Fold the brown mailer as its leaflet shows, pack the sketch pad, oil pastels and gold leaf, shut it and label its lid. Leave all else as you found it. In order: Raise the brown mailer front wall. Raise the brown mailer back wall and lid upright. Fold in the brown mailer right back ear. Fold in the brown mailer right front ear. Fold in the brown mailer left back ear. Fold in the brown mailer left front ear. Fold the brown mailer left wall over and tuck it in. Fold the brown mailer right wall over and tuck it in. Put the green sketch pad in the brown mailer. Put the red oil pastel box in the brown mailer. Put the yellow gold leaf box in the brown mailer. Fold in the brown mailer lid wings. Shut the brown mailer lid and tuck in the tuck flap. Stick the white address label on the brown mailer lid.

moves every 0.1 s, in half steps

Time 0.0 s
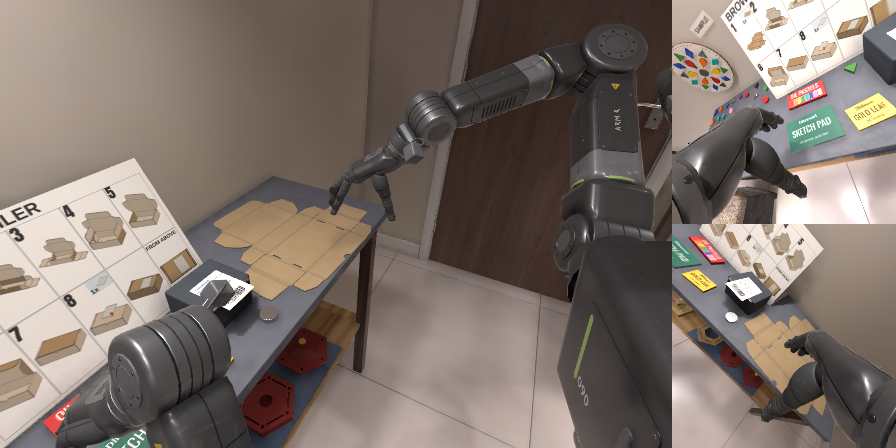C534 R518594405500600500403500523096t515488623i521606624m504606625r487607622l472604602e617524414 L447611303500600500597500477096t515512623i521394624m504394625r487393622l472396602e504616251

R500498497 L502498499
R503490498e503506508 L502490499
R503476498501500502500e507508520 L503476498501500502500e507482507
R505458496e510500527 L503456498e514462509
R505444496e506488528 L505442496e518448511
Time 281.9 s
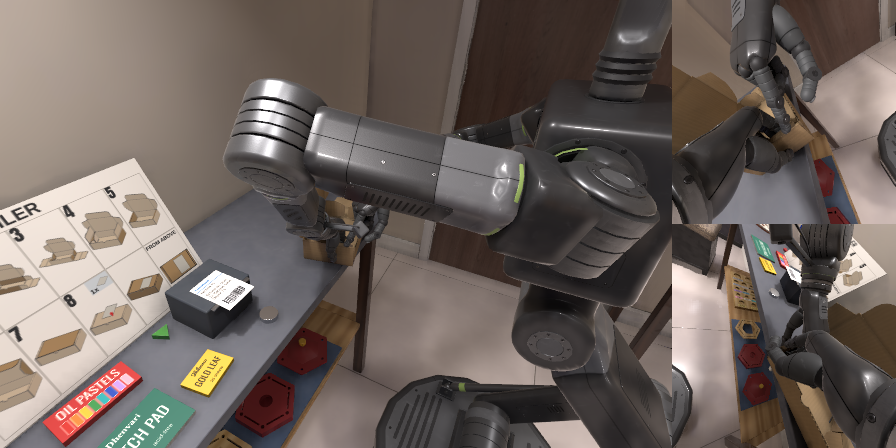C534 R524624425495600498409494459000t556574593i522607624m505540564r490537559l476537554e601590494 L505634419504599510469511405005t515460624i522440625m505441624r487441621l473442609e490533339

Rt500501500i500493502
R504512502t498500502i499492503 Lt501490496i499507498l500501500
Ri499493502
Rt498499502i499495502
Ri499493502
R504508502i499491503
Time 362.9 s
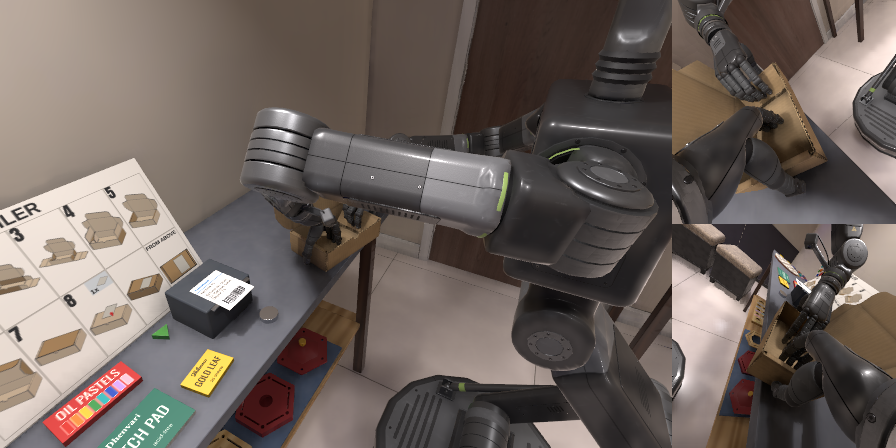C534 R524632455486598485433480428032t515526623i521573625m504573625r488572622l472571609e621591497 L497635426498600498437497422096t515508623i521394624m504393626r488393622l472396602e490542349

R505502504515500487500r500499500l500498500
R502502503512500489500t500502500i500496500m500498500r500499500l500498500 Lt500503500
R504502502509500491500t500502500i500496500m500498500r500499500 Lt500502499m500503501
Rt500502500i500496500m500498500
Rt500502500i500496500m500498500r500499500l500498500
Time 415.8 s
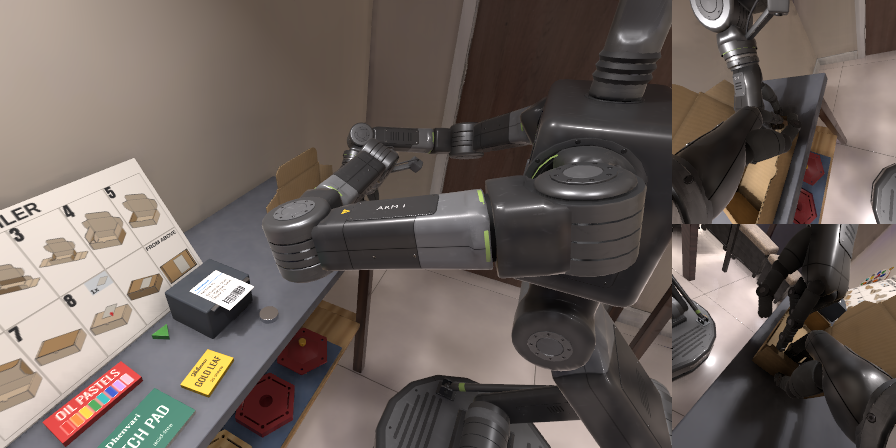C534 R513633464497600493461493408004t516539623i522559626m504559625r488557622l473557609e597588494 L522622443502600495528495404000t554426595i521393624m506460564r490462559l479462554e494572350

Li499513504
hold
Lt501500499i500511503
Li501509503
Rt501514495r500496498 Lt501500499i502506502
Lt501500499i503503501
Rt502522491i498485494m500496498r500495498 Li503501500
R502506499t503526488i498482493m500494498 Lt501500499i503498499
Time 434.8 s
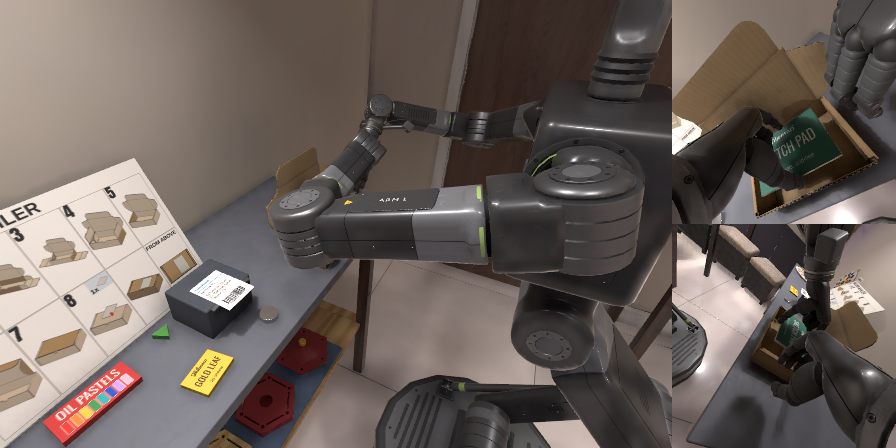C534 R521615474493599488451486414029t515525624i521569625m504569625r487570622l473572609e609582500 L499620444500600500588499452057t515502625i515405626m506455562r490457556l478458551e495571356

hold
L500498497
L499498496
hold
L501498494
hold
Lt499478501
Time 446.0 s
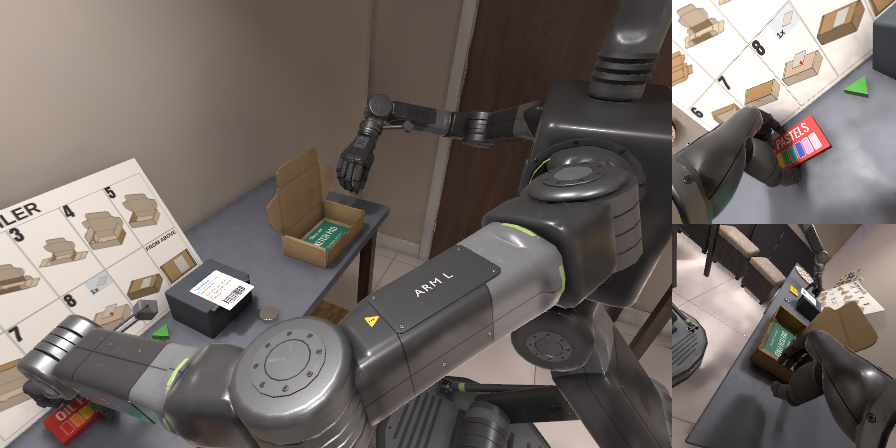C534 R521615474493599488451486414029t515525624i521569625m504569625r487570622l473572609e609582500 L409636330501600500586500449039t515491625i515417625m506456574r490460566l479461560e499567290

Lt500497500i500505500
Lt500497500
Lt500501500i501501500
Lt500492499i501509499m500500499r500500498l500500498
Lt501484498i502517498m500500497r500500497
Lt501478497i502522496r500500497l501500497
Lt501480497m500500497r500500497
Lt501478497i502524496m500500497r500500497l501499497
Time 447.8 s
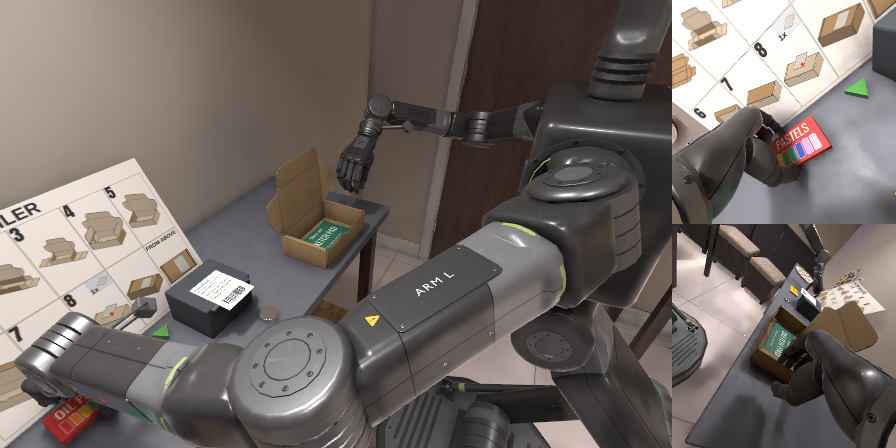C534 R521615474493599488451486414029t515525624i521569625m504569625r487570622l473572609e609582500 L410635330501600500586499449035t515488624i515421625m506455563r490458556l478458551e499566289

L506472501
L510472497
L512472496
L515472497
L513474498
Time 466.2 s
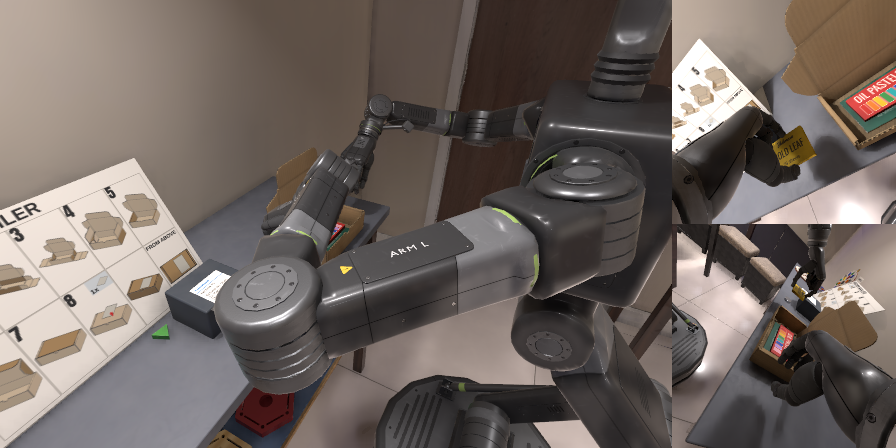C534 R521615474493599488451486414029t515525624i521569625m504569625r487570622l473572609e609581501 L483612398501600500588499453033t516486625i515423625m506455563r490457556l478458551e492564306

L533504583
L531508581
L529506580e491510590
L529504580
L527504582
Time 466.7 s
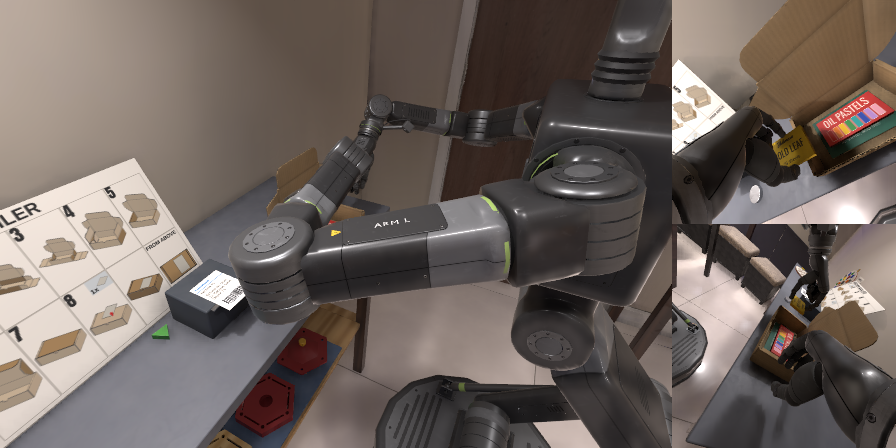C534 R521615474493599488451486414029t515525624i521569625m504569625r487570622l473572609e609581501 L490614418501600499588499453033t516486625i515423625m506455563r490457556l478458551e489567327

L529506580
L530506579
L532508578e515506585
L528520573
L523532565
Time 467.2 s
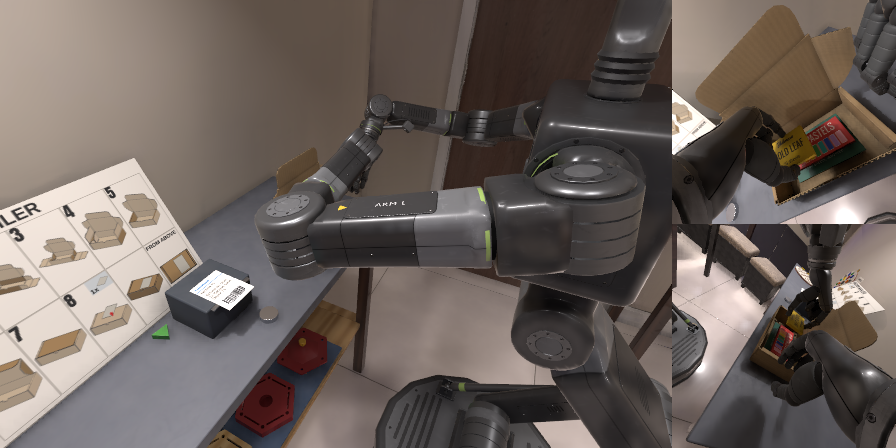C534 R521615474493599488451486414029t515525624i521569625m504569625r487570622l473572609e609581501 L496617437501600499588499453033t516486625i515423625m506455563r490457556l478458551e492569348

L516536550
L511528536
L506518518
L504514505
L500514497
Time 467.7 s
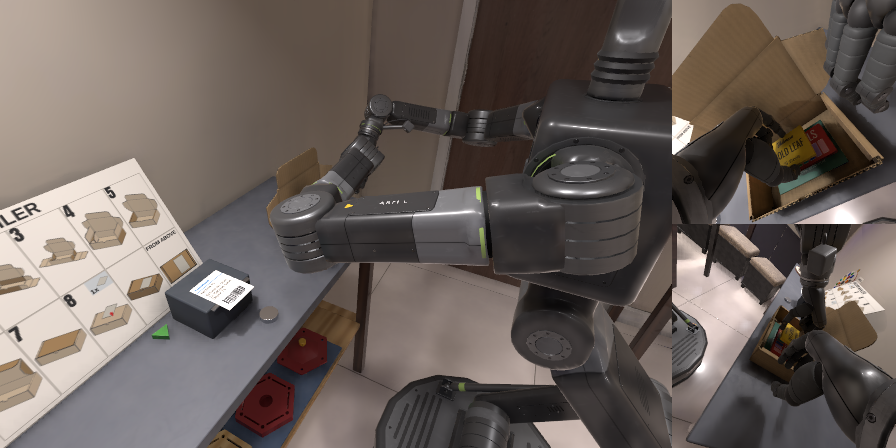C534 R521615474493599488451486414029t515525624i521569625m504569625r487570622l473572609e609581501 L498624444501600499588499453032t516486625i515423625m506455563r490457556l478458551e496573356

L500518497
L499520498
L502520499
L502522499e503506500
L502522499
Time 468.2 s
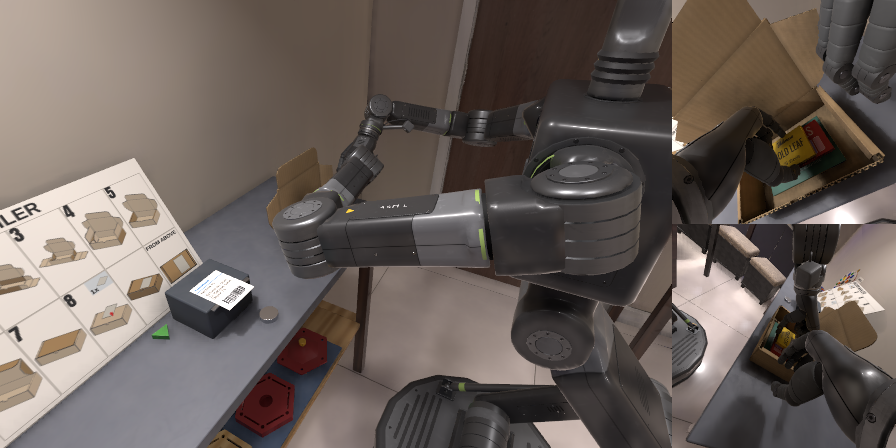C534 R521615474493599488451486414029t515525624i521569625m504569625r487570622l473572609e609581501 L498629444501600500588499453032t516486625i515423625m506455563r490457556l478458551e496575355

L499518498
L500512497
hold
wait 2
Rt500497500i500503500m500503500r500503500l499503500 Lt500491499i501509499
Lt500499500i500500501
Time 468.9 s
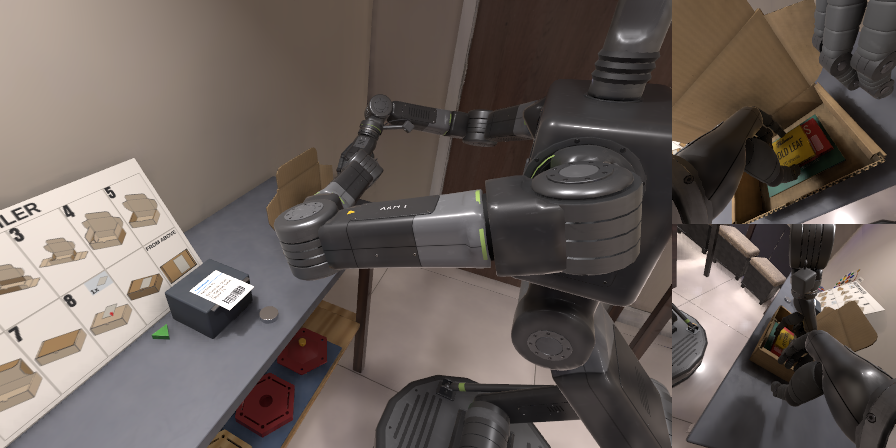C534 R521615474493599488451486414031t515524624i521570625m504570625r487570622l473573609e609581501 L498631444500600500588499453033t516487624i515423625m506455563r490457556l478458551e497576356

Rt500497500l500502500 Lt500501500i500499500
Lt500501500i500499500
Lt500502500i500499500
Lt500502500i500498500
Lt500505500i500493500m500501504r500500503l500501501
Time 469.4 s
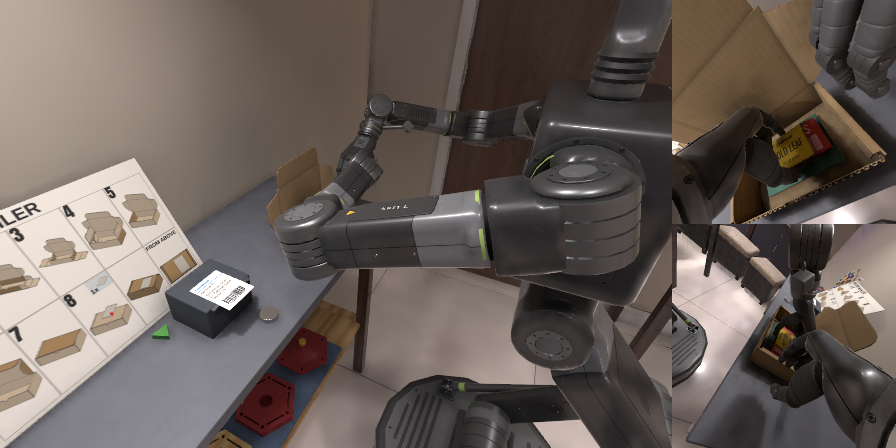C534 R521615474493599488451486414036t515521624i521572625m504572625r487572622l473575609e609581501 L498631444501600500588499453038t515490625i515419626m506455563r490457556l478458551e497576356

Lt500503500i501493500m500501506r500501504l501502505
Li500496500m500500506r500503504l500501504
Li500500499m500500506r500502505l500501502
R500492497500504500500 L500494497i500501500m500501505r500501505l500500502
R500484497498510501500 L502488496r500499503
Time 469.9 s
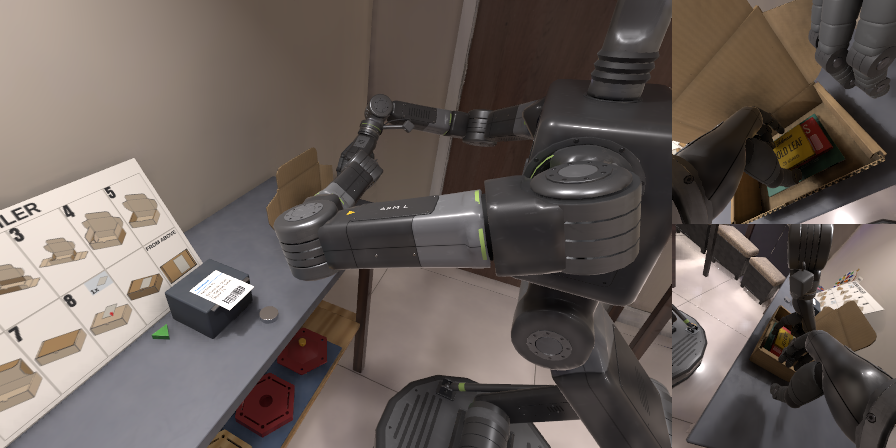C534 R521615474493599488450486415036t515521624i521572625m504572625r487572622l473575609e609581501 L498631444501600500588499453042t516493625i515414625m506457573r490460564l478460556e497576355

R499472498498520501500 L502482496m500500502r500500502
R500460500498528501500 L502478496r500500502l500500502
R498450501498532501500 L501472494
R500446500497534502500 L503462490
R499448498498534504500 L502452482503500498500l501501501
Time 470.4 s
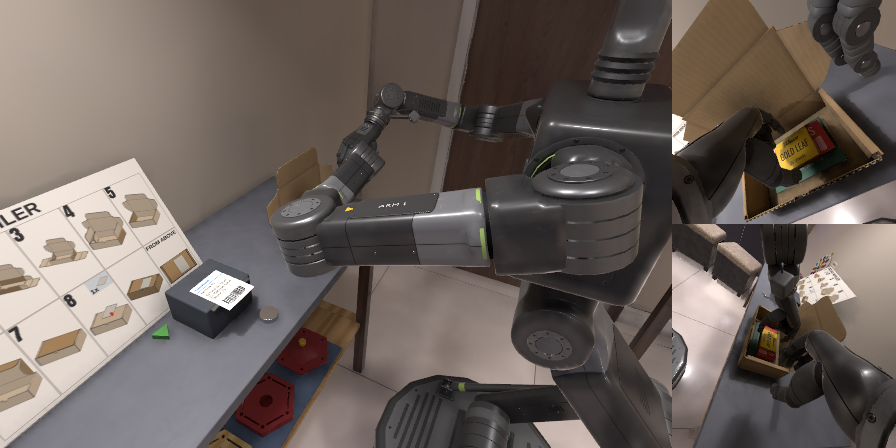C534 R520605475489599488432484429036t515521624i521572625m504572625r487573622l473575609e614578503 L498625443501600500588499453042t516493625i515414626m506456574r490460566l478460559e496574355

R499448498500536503500 L499446468509500496500e481478460
R491448494500536503500 L493448453517500490500
R482454489498536501500 L485456442525500487500
R473460483500536500500 L479468436530500483500
R468462483500536500500 L476472436531500482500
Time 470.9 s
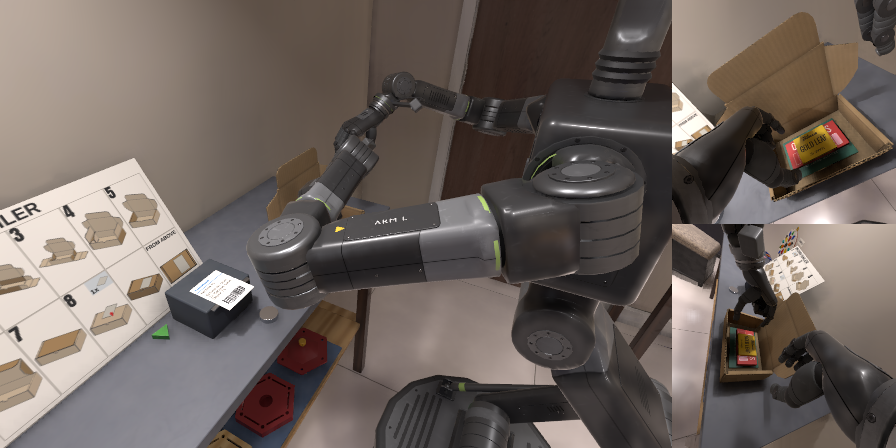C534 R516595473485599492414483452036t515521624i521572625m504572625r487573622l473575609e616574504 L496615432509598517588500453042t516493625i515414626m506456574r490460566l479461559e491572338

R468460483500536500500 L474476437533500481500
R470460482500534500500 L471478440531500482500e506504382
R472460481500534500500 L465482441531500482500
R473460483500534500500 L461486442531500482500
R473460483500536500500 L459490443533500481500
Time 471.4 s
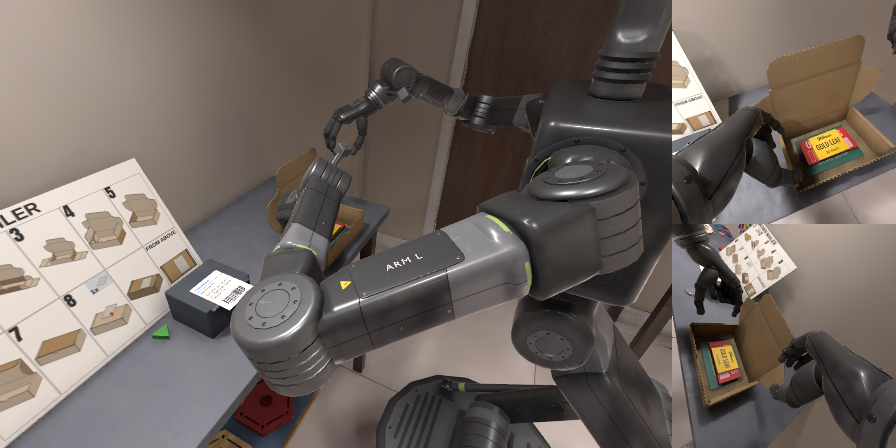C534 R509586470483599496404483478036t515521624i521572625m504572625r487573622l473575609e609572504 L488610419523588541588499452042t516493625i515414626m506456574r490460566l479461559e493574310

R473462483500536500500 L459492443534500483500
R470462482500536500500 L458490446534500483500
R471462484501536502500 L458492446531500482500
R464468477502534499500 L455492458530500483500
R451482466500534497500 L444494474527500483500e511482467
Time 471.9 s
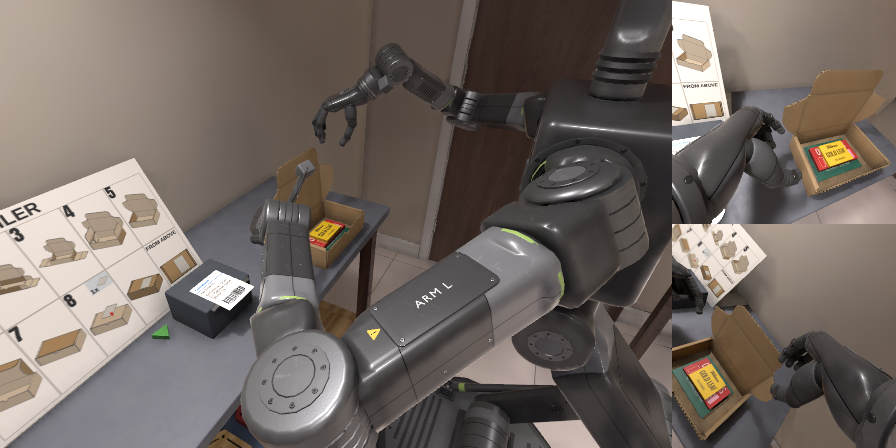C534 R501578466483599501402483506036t515521624i521572625m504572625r487573622l473575609e596569502 L479608409535570562588499452042t516493625i515414626m506456574r490460566l479461559e501573291

R436492455498534494500 L432496495525500484500
R428498451498534494500e398482451 L420500516521498485500
R426498450501534494500 L416502531518498487500
R428498448501534494500 L417502538517498485500
R438500451499532496500 L426500534515500487500
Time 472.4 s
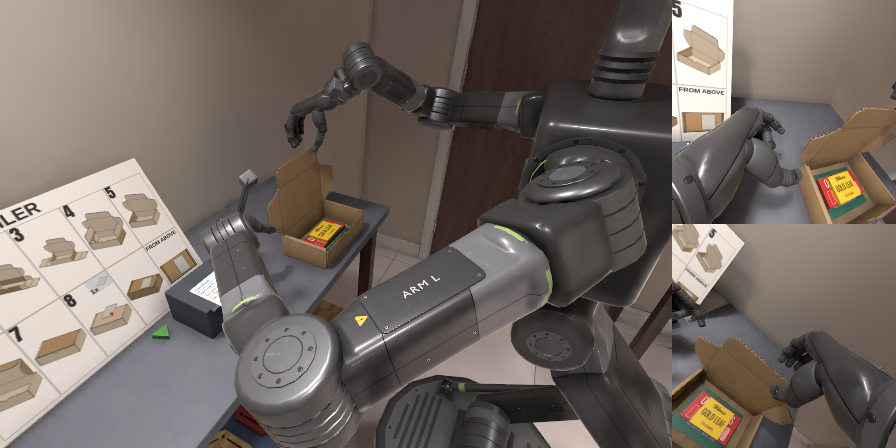C534 R486578456489599504406488531036t515521624i521572625m504572625r487573622l473575609e573565490 L461608413541556572588496452042t516493625i515414626m506456574r490460566l479461559e498574296

R450500462498526497500 L442502525512500489500
R471500477500516500500 L465500516508500494500
R487498489 L486498508
hold
R503496500500500500500
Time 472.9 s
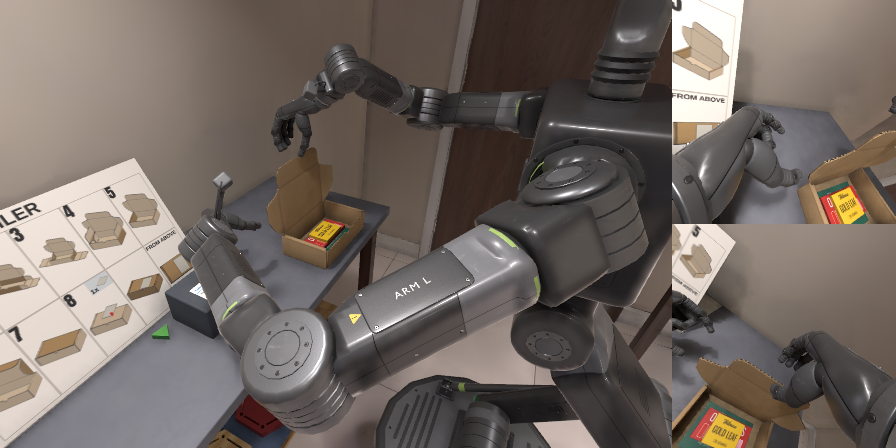C534 R478578450490599504410489543036t515521624i521572625m504572625r487573622l473575609e564563482 L453608417544549575587494452042t516493625i515414626m506456574r490460566l479461559e497579304

hold
R503498500
hold
Lt499502500i500497500m500500504r500500501
Lt499508501i502490501m499497521r500502511l500501504
Lt500514500i504488500m498475542r498492537l500499526
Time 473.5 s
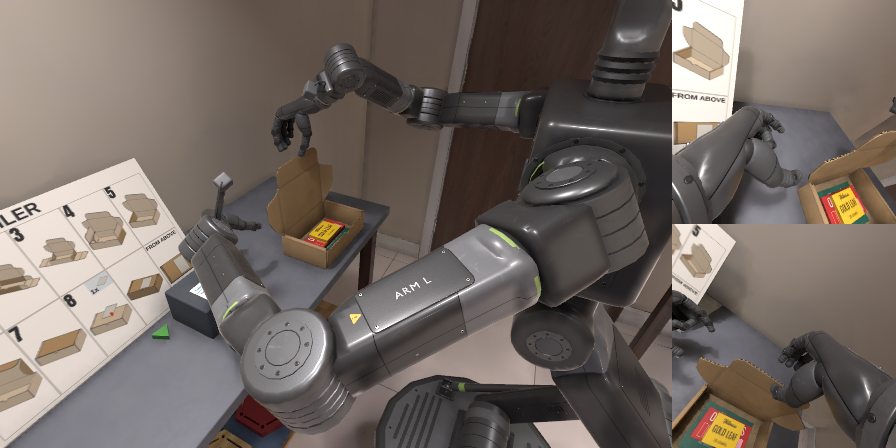C534 R478578450491599505410490543036t515521624i521572625m504572625r487573622l473575609e564563482 L453608416544549575588494452045t515494625i515412626m506457577r490460567l479461559e497579304

Lt500516498i505485498m498452542r496455552l497476546
Li504490498m499444526r497439540l492441538
Lm500468509r499451515l493438513
Lm500483500r501475500l497463495
Lr501488498l500487494
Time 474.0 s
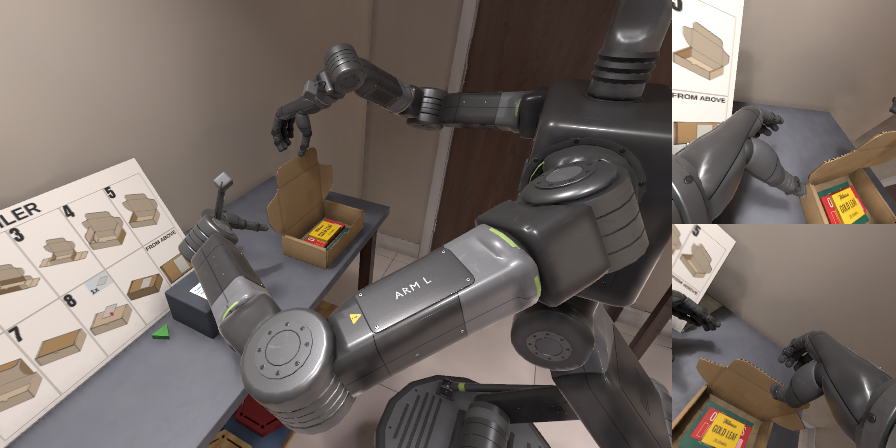C534 R478578450491599504410490543036t515521624i521572625m504572625r487573622l473575609e564563482 L453608416544549575588495452096t515512623i521394624m504398626r487400623l472400604e497579304

hold
Lr500497499
Lt500493501i500502501m500503500r500502499l500501501
R503504500 Lt500487501i500508501m500509500r500508500l500505503
R503512500 Lt500485501i500511501m500512500r500512500l500508504
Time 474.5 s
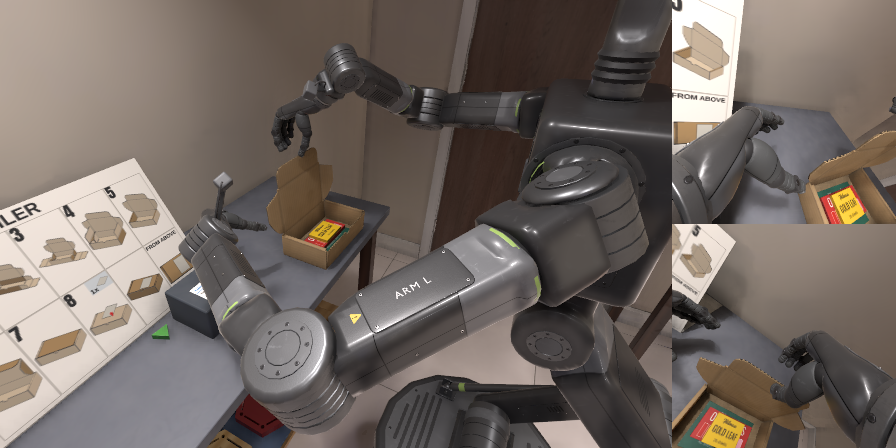C534 R478578450491599504410490543036t515521624i521572625m504572625r487573622l473575609e564563482 L453608416544549575588494452096t515507624i521396625m504396625r488395622l472397603e497579304

R506522501 Lt500487500i500512500m500512500r500512500l500508504
R507528500 Lt500487500i500511500m500512500r500511500l500508503
R509534499 Lt500486500i500512500m500512500r500512500l500508503
R508534497 Lt500492500i500512500m500512500r500512500l500510502
R506530498 L505496506t500495500i500512500m500512500r500512500l500512501
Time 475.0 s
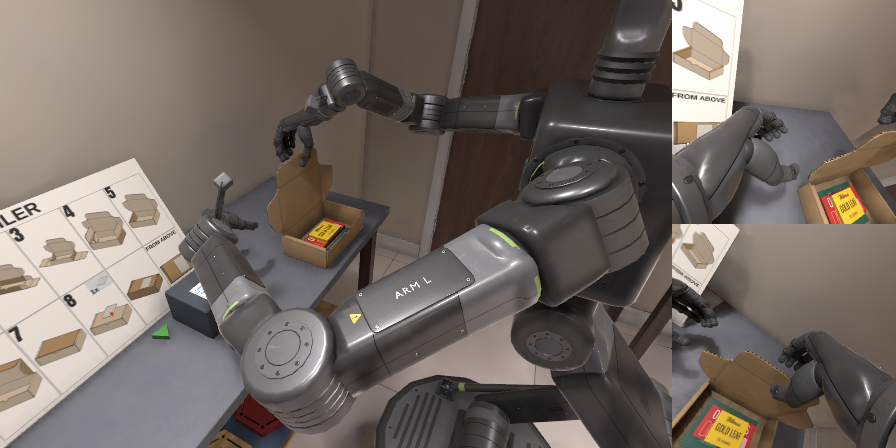C534 R479585450491599504410490543036t515521624i521572625m504572625r487573622l473575609e565568482 L453608416544549575588494452050t515484624i521419626m504419625r488418622l472413609e497579304

R504530499 L508496514i500505500m500505500r500506500l500511500
R504530499e507510503 L514498522t500498500i500505500m500505500r500505500l500503499
R504534499 L517498530t500497500r500504500l500504500
R506532501 L517498534t500497500i500503500
R506530501 L517498534t501493499i500504499m500502500
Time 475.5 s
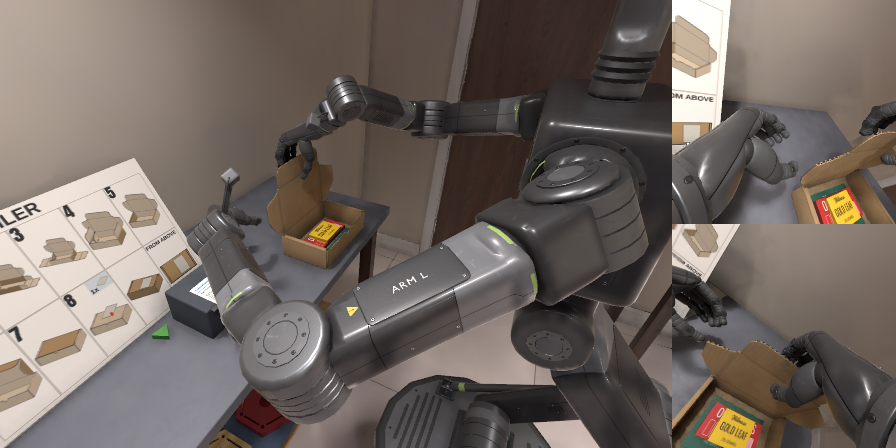C534 R479593449491599504410490543036t515521624i521572625m504572625r487573622l473575609e567571483 L455608422544549575588494452038t515480624i521427626m504427625r488427622l472424609e496579307

R506524501 L513498528t500499500i500501500m500501500
R504518499 L508498519
R503510498 L505496511m500499500
hold
hold
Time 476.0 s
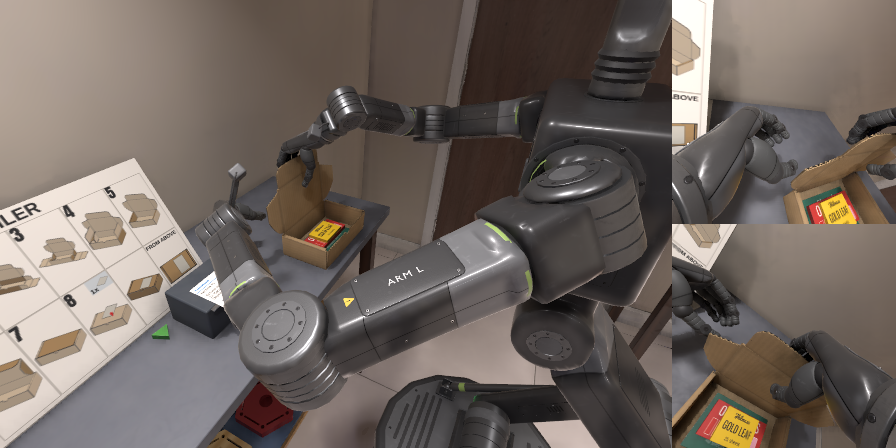C534 R480598449491599504410490543036t515521624i521572625m504572625r487573622l473575609e568574483 L457608426544549575588494452036t515479624i521428626m504428625r488427622l472425610e495579310

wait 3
Rt500505500i500495500m500495500r500495500l500495500
hold
Rt500505500i500495500m500495500r500495500l500495500
Rt500504500i500495500m500495500r500495500l500495500
Rt500504500i500495500m500495500r500495500l500495500
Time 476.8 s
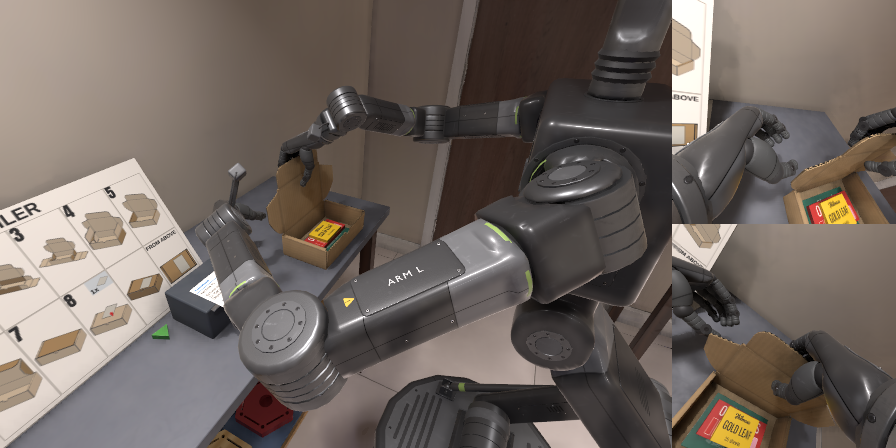C534 R480598449491599504410490543023t515527624i521566626m504566625r487566622l473568609e568574483 L457608426544549575588494452036t515479624i521428626m504427625r488427622l472425610e495579309

Rt500504500i500494500m500495500r500495500l500495500
Rt500504500i500494500m500495500r500495500l500496500
Rt500504500i500494500m500495500r500495500l500496500
Rt500504500i500494500m500495500r500494500l500496500
Rt500504500i500494500m500494500r500494500l500496500
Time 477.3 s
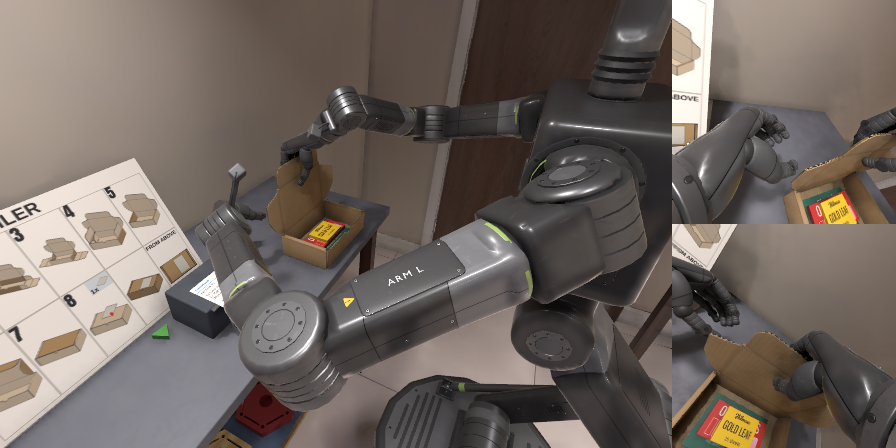C534 R480598449491599504410490543008t515533624i521556626m504557626r487558622l473561609e568574483 L457608426544549575588494452036t515479624i521428626m504427625r488427622l472425610e495579309

Rt500504500i500494500m500494500r500494500l500496500
Rt500504500m500495499r500495500l500496500
Rl500496500
Rt501513495i499491496m500497498r500495500l500492500
Rt503526488i498484493m500494497
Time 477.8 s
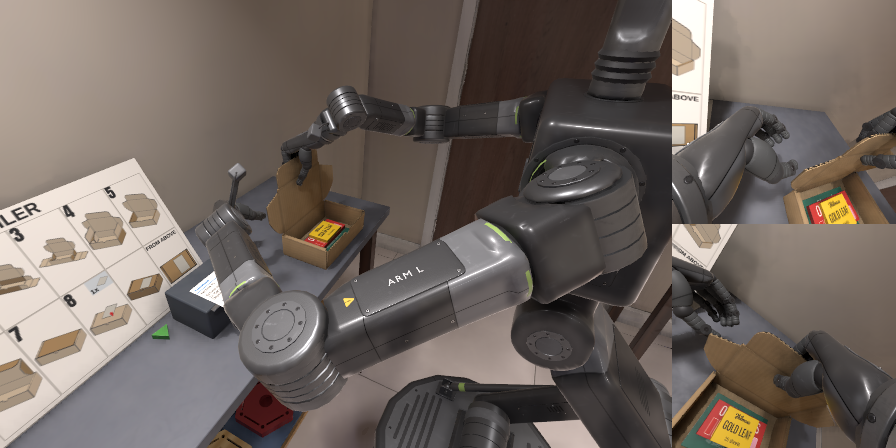C534 R480598449491599504410490543000t515537625i521551626m504551625r487551622l472553609e568574483 L457608426544549575588494452036t515479624i521428626m504427625r488427622l472425610e495579309

Rt505536481i498479490m500491495r501493497
Rr502492496
Rt505534482i501477489m501491495
hold
Rm502492496
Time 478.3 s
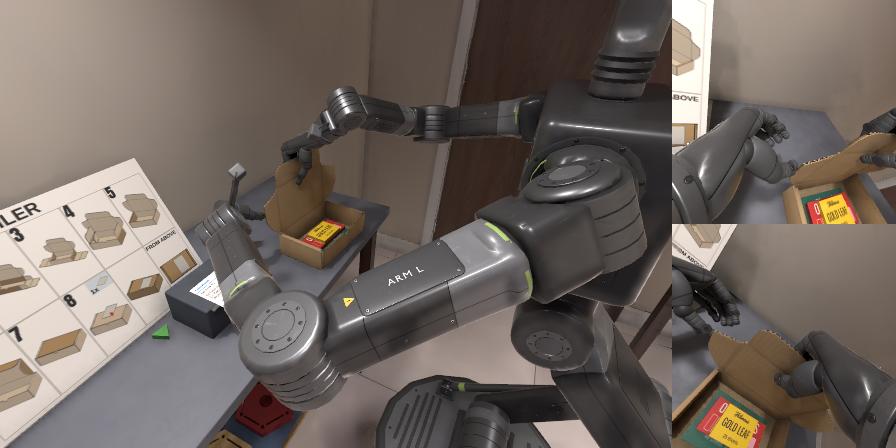C534 R480598449491599504410490543000t515539624i520551626m504550624r487548622l472549609e568574483 L457608426544549575588494452036t515479624i521428626m504427625r488427622l472425610e495579309

Ri499478489
R503500500
hold
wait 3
R503502500 L510496500
L516496498e496488491
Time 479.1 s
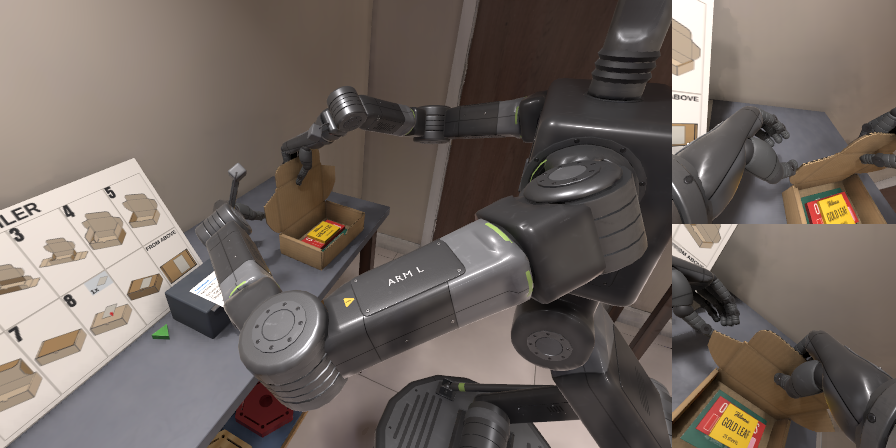C534 R480598449491599504410490543000t516539624i520551626m505550625r487548622l473549609e568574483 L457608426544550575588495452036t515479624i521428626m504427625r488427622l472425610e495579309

L523496494
R504504499 L526496491
L527496490t501501500
L529494492
L531496495t501503501
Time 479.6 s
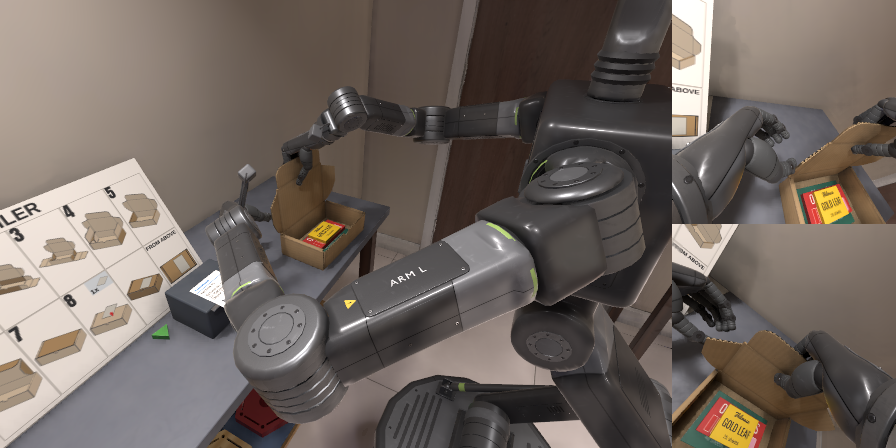C534 R480598449491599504410490542000t516538624i520550626m505550624r487548622l473550609e568574483 L462608424544550575588495452033t514475624i521428626m504427625r488427622l472425610e495576305

R501504502 L532496497t501505501
L534496503
L532496507t502507501
L529494513
L527494517t501508501
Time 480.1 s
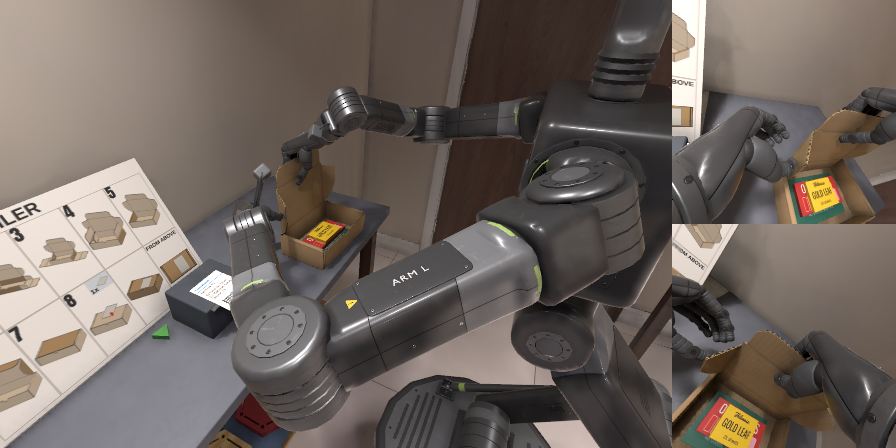C534 R480598449491599504410490542000t516538624i520550626m505550624r487548622l473550609e568574483 L468607424544550575588495452034t515476624i521428626m504427625r488427622l472425610e495574303

L525494521
Rt503534482i498479490m499493497l499499499 L522494524t501506501
L520496525t502505500
L519498526t502503500e496504518
L516498528t502501500
